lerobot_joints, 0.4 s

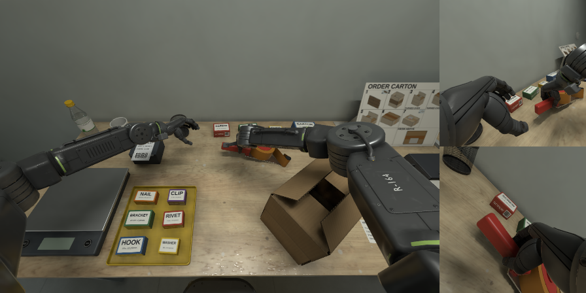R joints 79 18 -114 69 47 -46 79, 641 -90 942, 0 -3 -100, 100 1 0, 16, tips 14 25 104, 18 53 106, 4 54 105, -10 53 102, -22 53 92. L joints 65 48 -83 89 101 -15 8, 602 102 1071, 5 -63 -77, -90 30 -31, 55, tips 13 -6 104, 18 -73 105, 3 -73 105, -11 -74 103, -24 -75 92. Torso joints 871. Base. Head 0 49. Camera 134 1 1539, 66 0 -75, 0 -100 0
{"right_j1.pos": 79.3, "right_j2.pos": 18.2, "right_j3.pos": -114.4, "right_j4.pos": 68.5, "right_j5.pos": 46.9, "right_j6.pos": -45.9, "right_j7.pos": 78.5, "right_grip.pos": 20, "right_thumb_x.pos": 13.8, "right_thumb_y.pos": 24.9, "right_thumb_z.pos": 104.1, "right_index_x.pos": 18.3, "right_index_y.pos": 53.5, "right_index_z.pos": 105.5, "right_middle_x.pos": 3.6, "right_middle_y.pos": 53.6, "right_middle_z.pos": 105.3, "right_ring_x.pos": -10.4, "right_ring_y.pos": 53.0, "right_ring_z.pos": 102.3, "right_little_x.pos": -22.4, "right_little_y.pos": 53.4, "right_little_z.pos": 91.6, "left_j1.pos": 65.2, "left_j2.pos": 48.2, "left_j3.pos": -83.2, "left_j4.pos": 89.5, "left_j5.pos": 100.7, "left_j6.pos": -15.3, "left_j7.pos": 8.2, "left_grip.pos": 68, "left_thumb_x.pos": 12.7, "left_thumb_y.pos": -5.5, "left_thumb_z.pos": 104.3, "left_index_x.pos": 18.1, "left_index_y.pos": -72.6, "left_index_z.pos": 105.5, "left_middle_x.pos": 3.2, "left_middle_y.pos": -73.0, "left_middle_z.pos": 105.4, "left_ring_x.pos": -10.7, "left_ring_y.pos": -73.5, "left_ring_z.pos": 102.6, "left_little_x.pos": -23.6, "left_little_y.pos": -75.2, "left_little_z.pos": 91.7, "t1.pos": 871.4, "forward.pos": 0.0, "left.pos": 0.0, "turn_left.pos": 0.0, "pan.pos": 0.0, "tilt.pos": 48.6}

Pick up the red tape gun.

{"right_j1.pos": 79.4, "right_j2.pos": 18.2, "right_j3.pos": -114.5, "right_j4.pos": 68.8, "right_j5.pos": 46.5, "right_j6.pos": -46.2, "right_j7.pos": 78.8, "right_grip.pos": 2, "right_thumb_x.pos": 13.8, "right_thumb_y.pos": 54.0, "right_thumb_z.pos": 91.0, "right_index_x.pos": 16.9, "right_index_y.pos": 34.6, "right_index_z.pos": 97.6, "right_middle_x.pos": 3.9, "right_middle_y.pos": 45.3, "right_middle_z.pos": 101.8, "right_ring_x.pos": -10.5, "right_ring_y.pos": 48.4, "right_ring_z.pos": 100.5, "right_little_x.pos": -21.8, "right_little_y.pos": 51.8, "right_little_z.pos": 91.3, "left_j1.pos": 55.7, "left_j2.pos": 38.0, "left_j3.pos": -73.3, "left_j4.pos": 75.9, "left_j5.pos": 114.3, "left_j6.pos": -17.3, "left_j7.pos": 1.7, "left_grip.pos": 68, "left_thumb_x.pos": 12.8, "left_thumb_y.pos": -5.7, "left_thumb_z.pos": 104.3, "left_index_x.pos": 18.1, "left_index_y.pos": -72.5, "left_index_z.pos": 105.5, "left_middle_x.pos": 3.7, "left_middle_y.pos": -73.4, "left_middle_z.pos": 105.0, "left_ring_x.pos": -10.7, "left_ring_y.pos": -73.6, "left_ring_z.pos": 102.6, "left_little_x.pos": -23.4, "left_little_y.pos": -74.7, "left_little_z.pos": 92.1, "t1.pos": 871.5, "forward.pos": 0.0, "left.pos": 0.0, "turn_left.pos": 0.0, "pan.pos": -0.1, "tilt.pos": 48.6}
